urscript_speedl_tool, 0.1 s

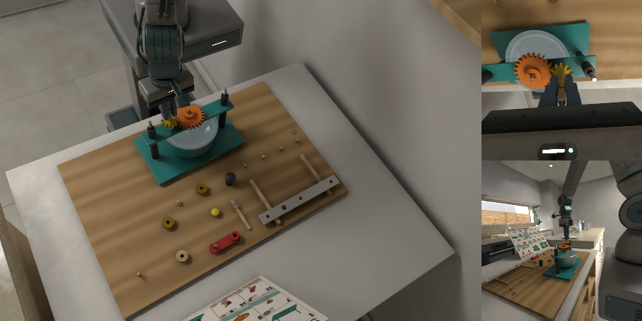R -90 761 553, 0 100 0, -84 0 -55, 11. Base. Camera 954, 9 87 49, 99 -11 0

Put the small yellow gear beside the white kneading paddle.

speedl(in_tool([-0.002, -0.002, 0.022, 0.00, 0.00, 0.00]), a=5)
rq_move(255)
set_base([0.000, 0.000, 0.00])
